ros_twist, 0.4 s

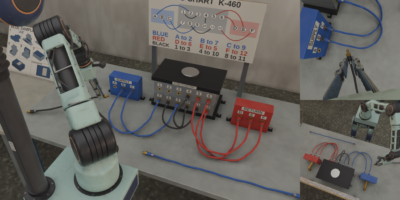R 530 291 958, 14 -23 -96, -87 -49 -1, 18. Base. Camera -428 -351 1782, 74 29 -61, 37 -93 0

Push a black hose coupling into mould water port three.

twist: {linear: {x: -0.064, y: -0.226, z: 0.038}, angular: {x: 0.00, y: -0.02, z: 0.22}}
gripper: {position: 0.000}
cmd_vel: {linear: {x: 0.000, y: 0.000}, angular: {z: 0.000}}
